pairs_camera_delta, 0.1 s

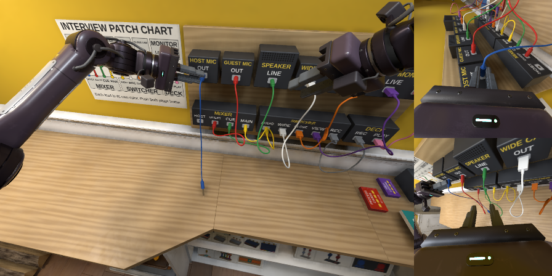R 206 -109 393, -44 12 89, 86 36 37, 30. L -24 -181 532, 93 9 36, -34 63 70, 12. Base. Head -2 44. Camera 660, 0 -72 -70

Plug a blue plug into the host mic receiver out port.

R: position x=+0 y=+0 z=+0 | L: position x=-1 y=+0 z=-2 rotation rx=-0.1 ry=+0.0 rz=+0.0 grip=+14 | base forward=+0 left=+0 turn_left=+0.0
